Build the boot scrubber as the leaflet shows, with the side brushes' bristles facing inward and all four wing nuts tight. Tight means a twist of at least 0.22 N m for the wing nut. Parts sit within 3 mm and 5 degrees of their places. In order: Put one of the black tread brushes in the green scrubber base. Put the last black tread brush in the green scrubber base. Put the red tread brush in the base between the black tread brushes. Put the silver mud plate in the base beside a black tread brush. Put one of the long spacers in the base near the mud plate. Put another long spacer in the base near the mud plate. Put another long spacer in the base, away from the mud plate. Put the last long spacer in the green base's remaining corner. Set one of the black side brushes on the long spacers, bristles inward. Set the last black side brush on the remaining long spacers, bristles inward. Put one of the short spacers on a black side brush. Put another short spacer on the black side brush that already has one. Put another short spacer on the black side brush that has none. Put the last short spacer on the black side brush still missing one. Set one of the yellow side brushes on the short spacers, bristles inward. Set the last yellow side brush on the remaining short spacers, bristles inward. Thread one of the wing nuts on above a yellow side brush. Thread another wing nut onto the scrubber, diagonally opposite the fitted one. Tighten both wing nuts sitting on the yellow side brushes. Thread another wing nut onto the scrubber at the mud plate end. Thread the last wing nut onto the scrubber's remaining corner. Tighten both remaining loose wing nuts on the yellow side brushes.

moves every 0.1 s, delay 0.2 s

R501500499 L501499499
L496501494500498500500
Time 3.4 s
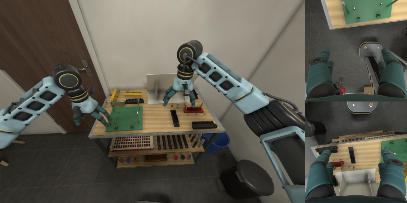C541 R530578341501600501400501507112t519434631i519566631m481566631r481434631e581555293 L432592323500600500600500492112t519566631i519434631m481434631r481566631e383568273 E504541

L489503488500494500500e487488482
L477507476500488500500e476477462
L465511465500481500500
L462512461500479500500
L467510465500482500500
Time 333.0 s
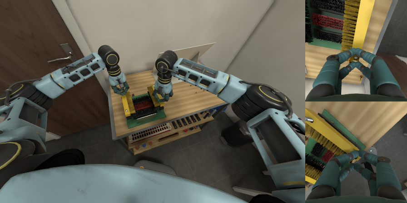C554 R511609336499600500582501443000t519500627i519511629m481500628r481490630e574559292 L453612351500600500408500460000t519504631i519494631m481494629r481504630e398565299 E511554

R501507502500580501500e498513498 L501500500500579500500
R502507502500580501500e498514498 L501500499500579500500
R502506502500580501500 L501500499500579500500
R503506502500580501500 L501500500501579501500
R503506501500580500500 L501500500501579501500
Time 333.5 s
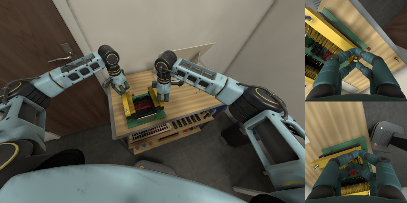C554 R511609336500600501492501400000t519500627i519511629m481500628r481490630e573562291 L453612351501600500419501559000t519503631i519494631m481494629r481504630e398563299 E511554

R503506501501580500500 L501500499501579501500
R503506500501572500500 L501499499500571500500
R503504500501532500500 L501497499500531500500
R503501500501486500500 L501493499500485500500e500496501
R504497499501447500500 L501490499500446500500e500496501
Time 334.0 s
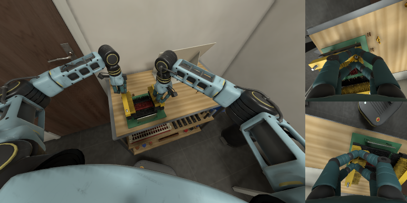C554 R511609336500600501411501455000t519500627i519511629m481500628r481491630e572565290 L454611350500600500509500600000t519503631i519494631m481495629r481504630e398562299 E511554

R504493499501427500500 L501488499500427500500
R503492500501419500500r500528483 L501489500500419500500
R502492500501416500500t500496504i500505502m500503503r500502501 L501492500500416500500
R501494499501416500500 L500495499500415500500
R501497498501415500500m500503503r500503501 L500497498500415500500
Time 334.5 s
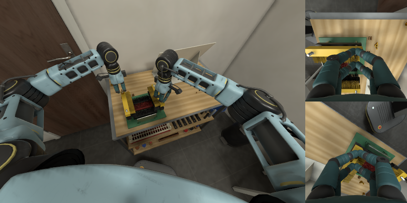C554 R511608336499600501444500417000t519499627i519509629m481501628r481491630e573563290 L453608350501600500459500591000t519503631i519494631m481494629r481504630e397561298 E511554

R501498498500415500500r500506500 L500499498500415500500e503503502
R501499499500415500500t500505498i500491497m500492496r500510496 L501500499500415500500
R501500499500415500500t500513493i500479490m500480488r500521488 L501500499500415500500
R501499499501415500500t500519488i500469482m500470479r500530479 L501500499500415500500
R501500498501415500500m500470479 L501500499500416500500e502502501
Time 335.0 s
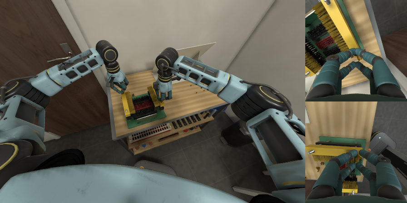C554 R511607336499600500550501413000t519497631i519513631m481505631r481492632e574559291 L453607350500600501400500503000t519503631i519494631m481494629r481504630e397562299 E511554

R501500498501415500500 L501499499500416500500
R501501499500415500500m500471480 L501501499500415500500
R501504499500420500500 L501504499500419500500
R500510499500440500500 L501510499500440500500
R500514499500468501500 L500514499501468500500
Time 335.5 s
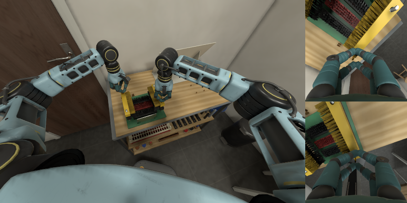C554 R511607335499600499600501507000t519499629i519509630m481504630r481494631e574556291 L453607350499600500453500412000t519503631i519494631m481494629r481504630e398564299 E511554

R501512498500509501500e499512499 L500512499501509500500
R500511498500543501500i500473484e497512500 L500507499501543500500
R500511498499567500500r500528481 L501503500500567500500
R500510498498579500500 L501501500500579500500
R500510499498584500500i500474485 L501501500499583500500
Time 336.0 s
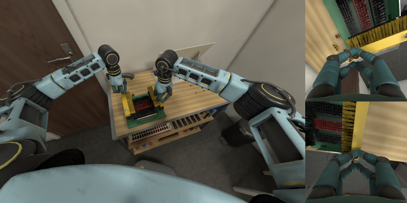C554 R511609336499600500592501540000t519499629i519508629m481504630r481494630e574557291 L453611350499600500485500401000t519503631i519494631m481494629r481504630e398566299 E511554

R500510499499586501500 L501500500499584500500e499494501
R500510499499586501500 L501500500500585500500
R500510500499586501500 L501500500500585500500
R500510500499586501500 L501500500500585500500
R500510500499587501500 L501500500500585501500
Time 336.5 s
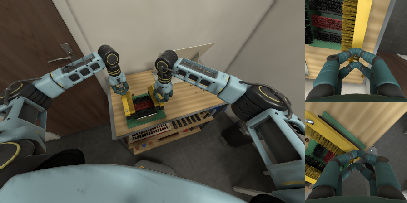C554 R511609336499600501580502440000t519499629i519508628m481504631r481494630e574560292 L453612351500600500406500465000t519503631i519494631m481494629r481504630e398564299 E511554

R501510501499587501500 L501500500500585501500
R501510501499587501500e497517497 L501500500500585501500
R502509501500587501500e497515498 L501500500500585500500
R502509501500587500500e497516497 L501500500500585500500
R503509501500586500500 L501500500500585500500
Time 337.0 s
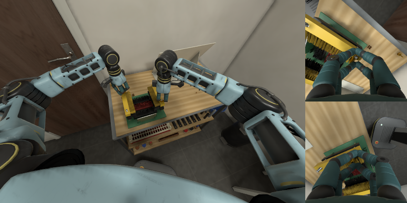C554 R511609336500600501481501402000t519498629i519508628m481504631r481494630e573562291 L453612351500600500428500569000t519503631i519494631m481495629r481504630e398563299 E511554

R503509501500582500500 L501500500500581500500e499493501
R503509500500562500500 L501500500500560500500
L501500499500536500500
R504509499500518500500
hold
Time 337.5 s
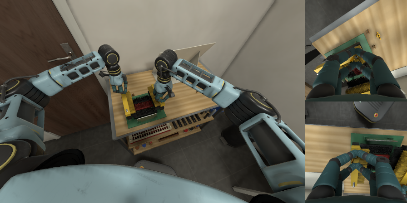C554 R511609336501600501405501469000t519498629i519508628m481504631r481494630e572566290 L454611351501600499525500597000t519503631i519494631m481495629r481504630e398561300 E511554

R504509499
hold
R504508499i500475486m500471480r500527482
R503504499t500508495i500483492m500481488r500518489
R503500499t500492500i500501500m500502498r500499498
R503494499t500482501i500513502m500517500r500484500
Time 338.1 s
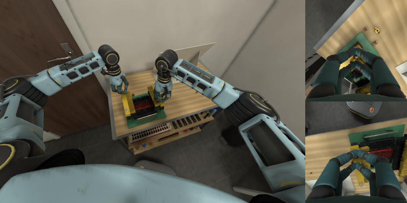C554 R512609336500600501401500483000t519498629i519508628m481504631r481495630e572567290 L454611351501600499538500592000t519503631i519494631m481495629r481504630e397561299 E511554

R503490499t500480502i500515503m500518501r500483501
R502488499i500516503m500515501r500482502
R501489499i500508501r500490501
R500493499r500496500
Rr500499500
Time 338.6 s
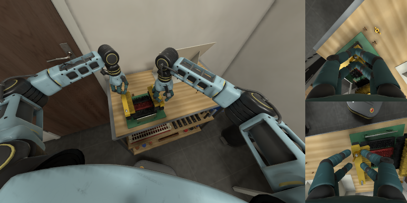C554 R512606336500600501401501484025t519479631i519520631m481520631r481481631e571565290 L453611350501600499538500592000t519503631i519494631m481494629r481504630e397561298 E511554

hold
R501499499
Ri500499500 L501500499
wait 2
R501501498501475500500t500505500i500496500m500495500r500504500 L500497499501475501500
R501502497501450500500i500496500 L500493499501450501500
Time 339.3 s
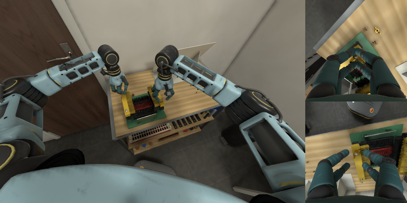C554 R512605336501600501401501484030t519477631i519523631m481523631r481477631e571565290 L453612350501600499538500592000t519503631i519494631m481494629r481504630e397561298 E511554

R501503497501429500500t500506500i500496500m500495500r500504500 L501490499501429501500
R501503497500421500500t500506500i500496500m500495500r500504500 L501488498500420500500
R501503498500417500500t500506500i500496500m500495500r500504500 L502489498500417500500
R501503498500416500500t500506500i500496500m500495500r500504500 L501492498500416500500
R501502499500415500500t500506500i500496500m500495500r500504500 L501495499500416500500e503502502
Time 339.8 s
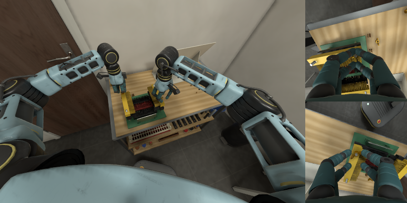C554 R511606336500600502427501432019t519483631i519519631m481518631r481481631e573563290 L453609350500600500480500598000t519503631i519494631m481494629r481504630e397561298 E511554

R500502498500415500500t500506500i500496500m500495500r500504500 L501497499500415500500e502502501
R501501499500415500500t500506500i500496500m500495500r500504500 L501498499500415500500
R501500499501415500500t500505500i500496501m500495500r500504501 L500499499500415500500
R501500499501416500500i500496501m500495500r500504501 L500499499500415500500
R501500498501416500500i500495500m500495500r500504500 L500499499501415500500e500501500
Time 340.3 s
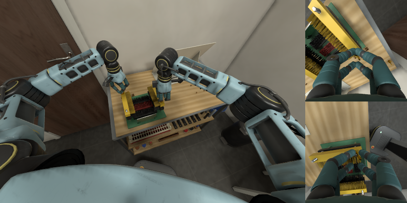C554 R511607335499600500529501404005t519492631i519513631m481511631r481486631e573560290 L453607350500600500403500525000t519503631i519494631m481494629r481504630e397562299 E511554

R501499498500415500500i500494500m500496500r500506500 L501499499501415500500
R501500498500415500500i500494500r500506500 L501499499501415500500
R501501499500415500500t500503498i500496498m500497498r500504498 L501501499500415499500
R501503499500419500500t500509496i500487494m500487494r500512494 L500503499500419499500
R501503499500440500500t500514493i500480489m500479489r500519489 L500503499500440500500
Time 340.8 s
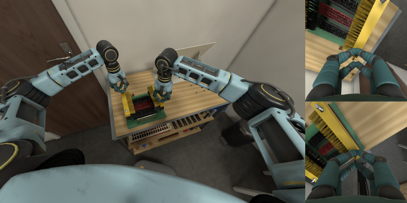C554 R511607335499600500599501484000t519495632i519508632m481506632r481492632e574557291 L453607350499600500435500424000t519503631i519494631m481494629r481504630e398563299 E511554

R501502499500464500500t499521487i500469479m500469479r500529480
L501501498500484500500
Rm500471480
Rr500529481
hold
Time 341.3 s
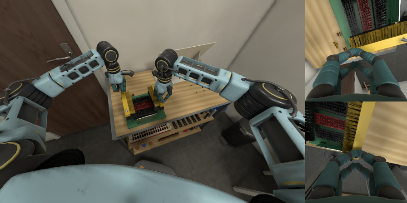C554 R511608334500600499583501555000t519497630i519507631m481503631r481494631e574556291 L453608350500600500503500400000t519503631i519494631m481494629r481504630e398564298 E511554

hold
R500506499 L501506499
R500512499500504501500 L501511498500505500500
R500512499500525500500 L501512498500525500500
R501508499500549500500e498510499 L500508499501549500500
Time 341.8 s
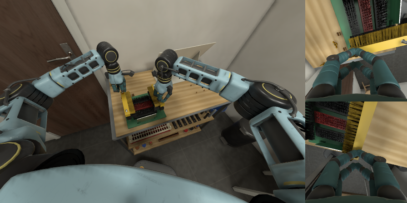C554 R511608334500600499583501556000t518497630i519507631m481503631r481494631e574556291 L453609350500600500505500400000t519503631i519494631m481494629r481504630e398565298 E511554

R501503499500569500500e498509499 L500503499501569500500
R501502499500579500500 L501501499501579500500
R501501499500583500500 L501500499500583501500
R501500499500585500500 L501499499500584501500e500494502
R501500498500585500500 L501499499500585501500
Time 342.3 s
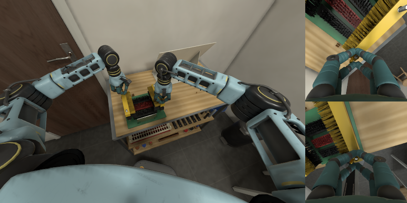C554 R511611335499600499599501490000t518497630i519507631m481503631r481494631e574559290 L453612350500600501439501421000t519503631i519494631m481494629r481504630e397565298 E511554

R502500498500585500500 L501499499500585500500
R502500498500585500500 L501499498500585500500
R501500499500585500500e497511498 L501499498500585500500
R501500499500585500500 L501499498500585501500
R501500499500585500500 L501499498500585501500
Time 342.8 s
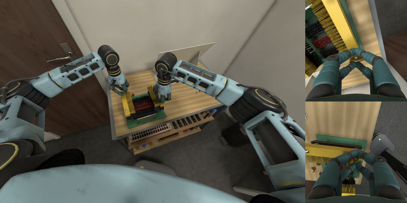C554 R511611335499600500535501406000t518497630i519507631m481503631r481494631e573562290 L453612350501600500402500520000t519503631i519494631m481494629r481504630e397563298 E511554

R501500499500585500500 L501499499500585501500
R501500498500585500500 L501499499500585500500e501495502
R501500498500585500500 L501499499500585500500
R501499498500577500500 L501498499500577500500
R501497498500535500500 L501496498500535500500
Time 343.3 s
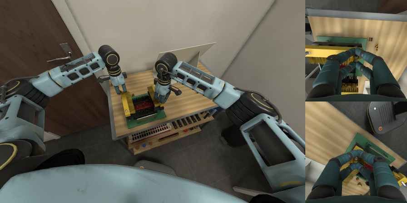C554 R511611336500600501431501428000t518497630i519507631m481504631r481494630e573566289 L454612350500600500475500597000t519503631i519494631m481494629r481504630e397562298 E511554

R501493498500487500500 L501493499501487500500
R501490498500447500500 L501490499501447500500t499483490i500528482m500523486r500477485
R501488498500427500500 L501488499501427500500t499485491i500524485m500519489r500480488
R500489499500419500500 L501490499500419500500t500483490i500527483m500522487r500478486e502499502
R500492499500417500500 L500492499500416500500t500481488i500530480m500525484r500475483e502499502
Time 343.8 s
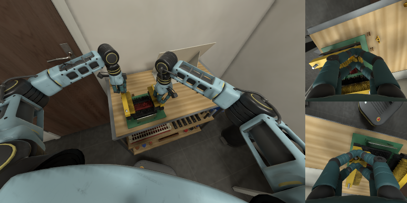C554 R512610335500600501421501439000t518497630i519507631m481503631r481494631e572566289 L454610350500600500490500599000t519504631i519494631m481494629r481504630e397561298 E511554

R500495499500416500500 L500495499500415500500t500480488i500531479m500526483r500474482e502499502
R501497499500415500500 L500497498500415500500
R501498498500415500500 L501498498500415500500
R501499498500415500500 L501499498500415500500
R500499499500415501500 L501499498500415500500
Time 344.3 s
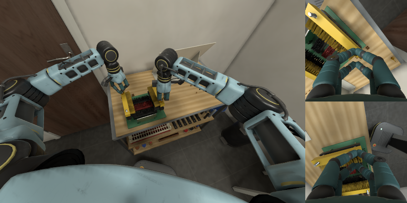C554 R511607335499600501518501402000t518497630i519507631m481503631r481494631e573561290 L453608350500600501407500536000t519503630i519494631m481494630r481504630e397561299 E511554

R501500499500415501500e501498500 L501499499500415499500
R501499499500415501500 L501499499500415499500e502503501
R501500499501415500500 L501500500501415500500
R501501499501415500500 L501501499500415500500
R501504499501419500500 L500504499500420500500
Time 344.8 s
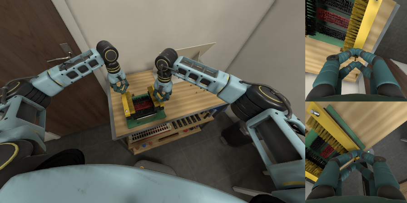C554 R511607335499600499596501474000t518497630i519507631m481503631r481494631e573559291 L453608350500600500427500432000t519503630i519494631m481494630r481504630e398563299 E511554

R501509499500440500500 L500509499500440500500
R501513498500469500500 L501514499500468500500
R501512498500509500500 L501512498501509500500
R501508499500543501500 L501507498501544500500e499497500
R501503499500567501500 L500503498501567500500
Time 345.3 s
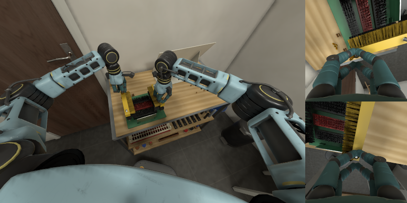C554 R511610334500600499585501552000t518497630i519507631m481503631r481494631e574558291 L453611350500600500500500400000t519503630i519494631m481494630r481504630e398565298 E511554

R500500499500579500500 L500500499500579500500
R501500499500583500500 L501500499500583500500
R501500499500584500500 L501500500500584501500
R501500499500585500500 L501500499500585501500
R501500499500585500500e498510498 L501500499500585501500
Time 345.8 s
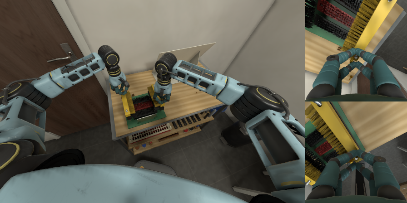C554 R511611335499600499595501468000t518497630i519507631m481503631r481494631e574561290 L453612350500600501423501436000t519503630i519494631m481494629r481504630e397564298 E511554

R501500498500585500500 L501500499500585501500
R501500498500585500500 L501499499500585500500e500494502
R501500498500585500500 L501499499500585500500
R501500499500585500500 L500499499500585500500
R500499499500585500500 L500499498500585501500
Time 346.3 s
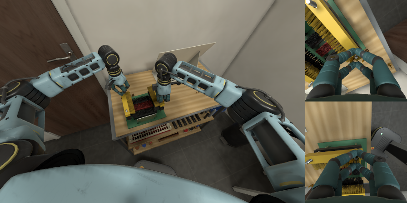C554 R511611336499600501513501401000t518497630i519507631m481503631r481494631e573564290 L453612350500600501409500541000t519503630i519494631m481494629r481504630e397563298 E511554

R500499499500585500500 L500499498500585501500
R500499499500585500500 L501499499500585501500
R500500498500581500500 L500499499500581500500
R501500498500560500500 L500499499500560500500
R501500498500536500500
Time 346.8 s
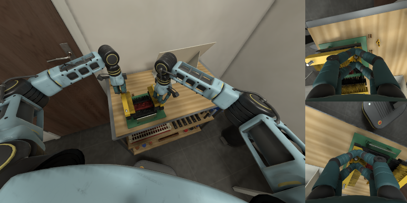C554 R511611336500600501416501445000t518497630i519507631m481503631r481494630e572567289 L453612350500600500497500600000t519503630i519494631m481494629r481504630e397561298 E511554

hold
hold
hold
L501500498500501500500
hold
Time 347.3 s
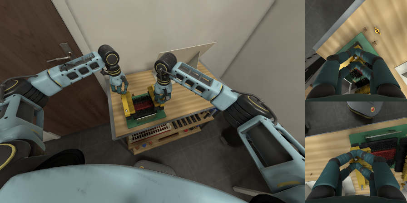C554 R511611335501600501401501484000t518497630i519507631m481504631r481494630e571568289 L453612350500600500538500593000t519503630i519494631m481494629r481504630e397561298 E511554

hold
R501496499500475501500e499499500 L500496499500475500500e500496501
R501493499500450501500 L499493499501450500500
R501490499500429500500 L499489499501429500500
R501488499500420500500 L500488499500421500500
R501490498500417500500 L500489499500417500500
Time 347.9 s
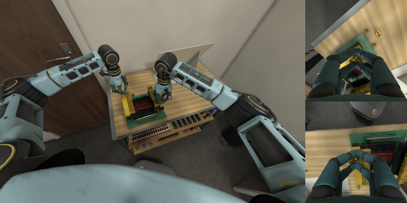C554 R511611335500600501406501466000t518497630i519507631m481503631r481494631e571568289 L453611350500600500520500598000t519503630i519494631m481494629r481504630e397561298 E511554

R501492499500416500500 L501491499500416500500
R501495498500416500500 L501495499500415500500e502500502
R501497499501416500500 L502497499500415500500
R501498499500415500500 L501498499500415500500
R501499499500415500500 L501499498500415500500
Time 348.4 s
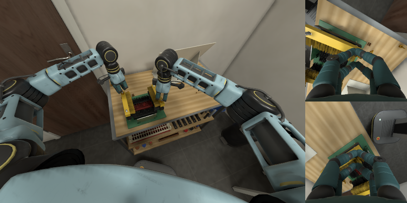C554 R511607336499600501485501401000t518497630i519507631m481503631r481494631e573563290 L453608350500600500424500565000t519503630i519494631m481494629r481504630e397561298 E511554

R501499499500415500500 L501499498500415500500
R501499499500415501500 L501500498500415500500
R501499499500415501500 L501499499500415500500
R501500499500415501500 L501500499500415500500e501503500
R500502499501415501500 L501502499501415500500
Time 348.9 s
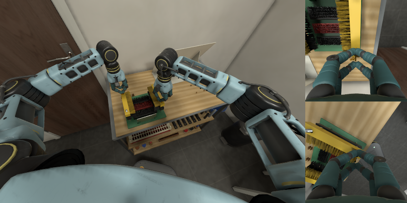C554 R511607335499600500582501443000t518497630i519507631m481503631r481494631e573560291 L453607350500600500409500460000t519503630i519494631m481494629r481504630e397562299 E511554

R500505498501419500500 L501505498501420500500
R501510498501440500500 L501509499501440500500
R501513498500468500500 L500513499500469500500
R501511498500509500500 L500511499500509500500
R501507499500544500500e499511498 L501507499500543500500
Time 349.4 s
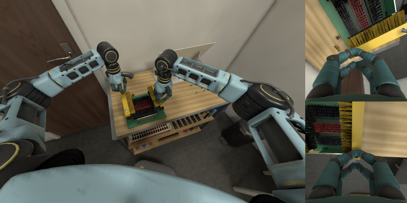C554 R511608334499600499590501544000t518497630i519507631m481503631r481494631e574558291 L453609350499600500491500400000t519503630i519494631m481494629r481504630e398564298 E511554

R501503499500567500500 L501502499500567500500
R501501499500579500500 L501500499500578500500e499494501
R501500499500583500500 L501499499500583500500
R501500498500584500500 L501499499500584500500
R501500498500585500500 L501499498500585500500
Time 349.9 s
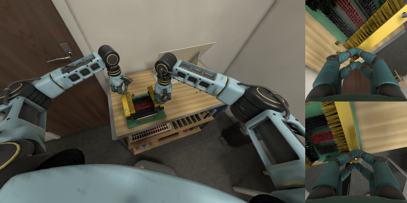C554 R511611335499600499600501501000t518497630i519507631m481503631r481494631e574561290 L453612350499600500448500415000t519503630i519494631m481494629r481504630e397564298 E511554

R501500498500585500500 L501499499500585500500
R501500499500585500500 L501499499500585500500
R501500498500585500500 L501499499500585500500
R501500498500585500500 L500499499500585500500e501495502
R501499498500585500500e495513498 L500499499500585501500
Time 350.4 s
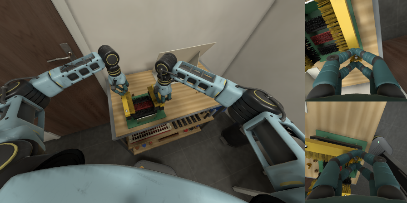C554 R511611335499600500545501411000t518497630i519507631m481503631r481494631e573563290 L453612350500600500400500509000t519503630i519494631m481494629r481504630e397562298 E511554

R500499499500585500500 L500500499500585501500
R500499499500585500500 L501500499500585500500
R500500500500585500500 L501500498500585500500
R501500499500577500500 L500500498500577500500
R501497499500535500500 L500497498501535500500
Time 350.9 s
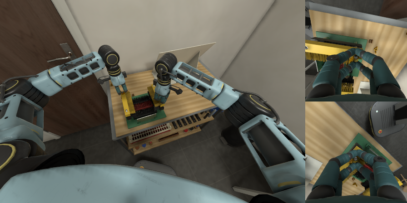C554 R511611336500600501439501421000t518497630i519507631m481504631r481494630e572568289 L453612350500600500464500593000t519503630i519494631m481494629r481504630e397561299 E511554

R501494499500487500500 L500494499501487500500e500496501
R501490499500447500500 L500490499501447500500
R501488498500427500500 L501488499500427500500
R501489499500419500500 L501489498500419500500
R501492499500417500500 L502492498500417500500
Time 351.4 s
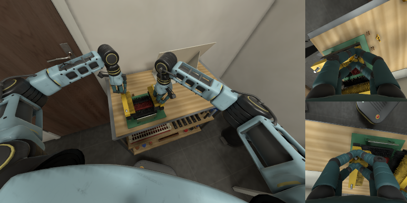C554 R511610336500600501415501447000t518497630i519507631m481503631r481494631e571568289 L453611350500600500500500600000t519503630i519494631m481494629r481504630e396560298 E511554

R500495499500416500500 L501495498500416500500
R500497499500415500500 L501497499500415500500
R500498499500415500500 L501498499500415500500e502502501
R501499499500415500500 L501499499500415500500
R502500499500415501500 L501499499500415500500
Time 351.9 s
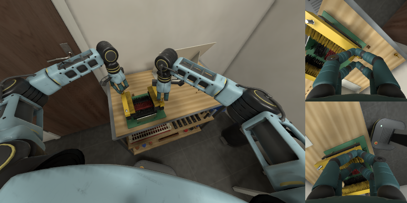C554 R511607335499600501507501400000t518497630i519507631m481503631r481494631e572563290 L453608350500600500412500547000t519503630i519494631m481494629r481504630e397561298 E511554

R502500499500415501500 L500500499500415500500
R501500499500415501500e501497500 L500499499500415500500e500502500
R501500499501415500500 L500499499501415500500
R501502499501415500500 L500501499501415500500
R501503499501419500500 L500503499501419500500
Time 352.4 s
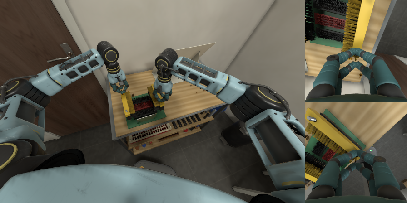C554 R511608335499600499593501463000t518497630i519507631m481503631r481494631e573560291 L453608350499600500420500441000t519503630i519494631m481494629r481504630e397562299 E511554

R501503499500440500500 L500503499500440500500
L501502499500464500500
hold
R501500499500494501500
L501499498
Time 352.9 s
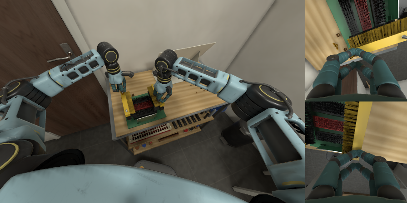C554 R511608335500600499585501552000t518497630i519507631m481503631r481494631e573558291 L453609350499600500500500400000t519503630i519494631m481494629r481504630e398563298 E511554

hold
R500499498500500500500
R500500498 L500500499
R500505499 L500505499
R501510499500504500500 L501510499501504500500
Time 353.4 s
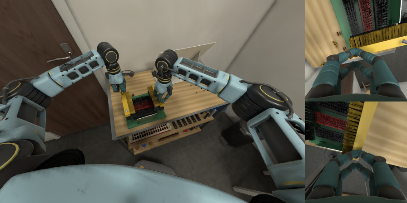C554 R511609335499600499582501557000t518497630i519507631m481503631r481494631e574558291 L453609350499600500505500400000t519503630i519494631m481494629r481504630e398563298 E511554

R501510499500525500500 L501510498501525500500
R501507499500549500500 L502507498500549500500
R501502498500569500500 L501502498500569500500e500496501
R501500498500579500500 L501500499500579500500
R501500498500583500500 L501499499500583500500
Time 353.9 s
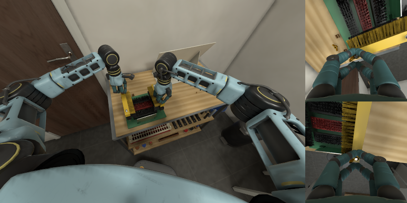C554 R511611335499600499592501540000t518497630i519507631m481503631r481494631e573560290 L453612350499600500485500401000t519503630i519494631m481494629r481504630e397564298 E511554

R501500498500584500500e497510499 L501499499500584500500
R501500498500585500500 L501500499500585500500
R501500498500585500500 L501500499500585500500
R501500498500585500500 L501500499500585501500
R501500498500585500500 L501500499500585501500e501496502
